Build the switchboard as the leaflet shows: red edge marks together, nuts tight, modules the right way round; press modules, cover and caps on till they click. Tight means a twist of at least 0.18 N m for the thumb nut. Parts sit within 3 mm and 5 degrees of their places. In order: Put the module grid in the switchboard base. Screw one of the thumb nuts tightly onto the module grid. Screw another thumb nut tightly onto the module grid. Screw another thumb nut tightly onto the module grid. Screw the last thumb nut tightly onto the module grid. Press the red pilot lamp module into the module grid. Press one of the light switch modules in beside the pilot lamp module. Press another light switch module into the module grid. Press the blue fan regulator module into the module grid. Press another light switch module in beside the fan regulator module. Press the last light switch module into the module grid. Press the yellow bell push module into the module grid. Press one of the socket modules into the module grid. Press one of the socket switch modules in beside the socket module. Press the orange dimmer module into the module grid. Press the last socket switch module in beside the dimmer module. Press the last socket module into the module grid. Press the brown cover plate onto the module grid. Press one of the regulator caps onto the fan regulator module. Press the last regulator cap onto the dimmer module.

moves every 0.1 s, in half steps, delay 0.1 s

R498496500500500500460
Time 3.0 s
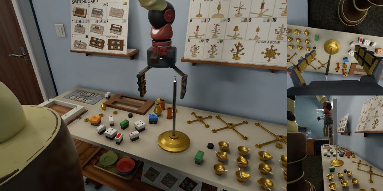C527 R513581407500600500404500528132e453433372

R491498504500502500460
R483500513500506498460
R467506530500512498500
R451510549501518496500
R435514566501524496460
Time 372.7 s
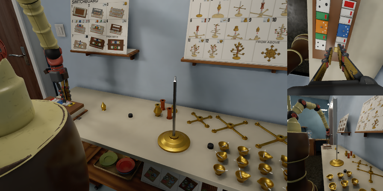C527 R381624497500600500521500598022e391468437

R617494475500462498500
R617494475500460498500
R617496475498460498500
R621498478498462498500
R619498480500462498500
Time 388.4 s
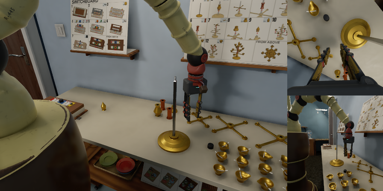C527 R553623438499600500403499476038e488479401

R554494399
R552500407
R542512427
R527524446
R512532470
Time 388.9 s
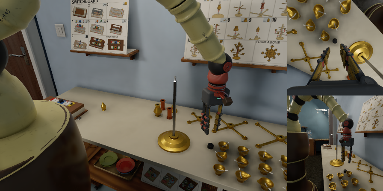C527 R566625415499600500403499476038e496481388

R503532486
R497524495
R496514497
R496504499
hold
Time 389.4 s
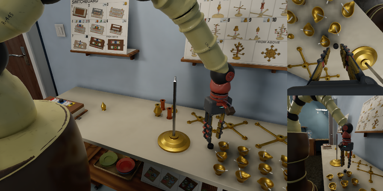C527 R567632413500600500403500477038e499487386

hold
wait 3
R496496499
R494496499
hold
hold
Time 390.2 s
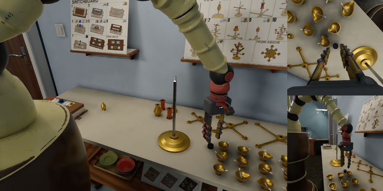C527 R567632413500600500403500477038e499486386

hold
R496504499
R496512497
R495526497
R496532497
R496536497
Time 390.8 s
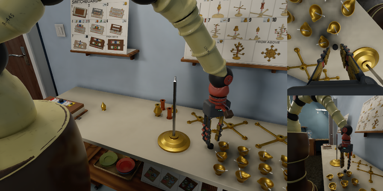C527 R566638412500600500403500477038e500490387

R498528500
R494524499
R498510500
hold
hold
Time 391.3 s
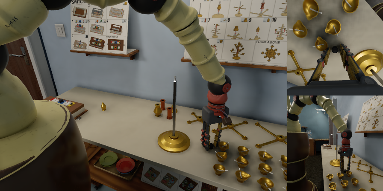C527 R566643413500600500403500476038e501494387

R496496497500500500477
hold
hold
hold
R498496500
hold
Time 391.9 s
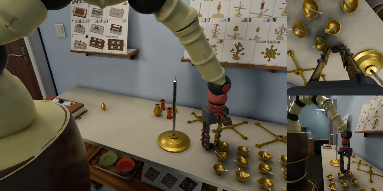C527 R566643412500600500403500476033e501494387

hold
hold
hold
hold
R498494498
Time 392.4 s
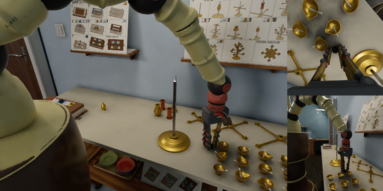C527 R566643413500600500403500476024e501494387

R498486498
R498476498
R498460498
R498452498
R496456499
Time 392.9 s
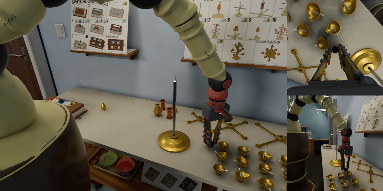C527 R566636412500600500403500476024e500489386

R496468501
hold
R498492500
hold
hold
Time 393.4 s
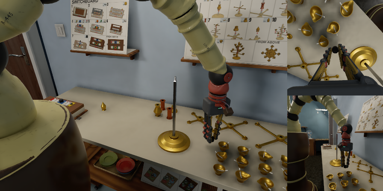C527 R566633413500600500403500476024e499487386

R496486499
R496476499
R492458498
R483444494
R466434485
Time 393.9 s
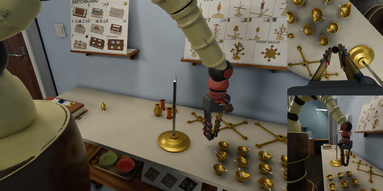C527 R565628412500600500403500476024e498483386

R445434472
R420438461
R405442458
R396450462
R395456474
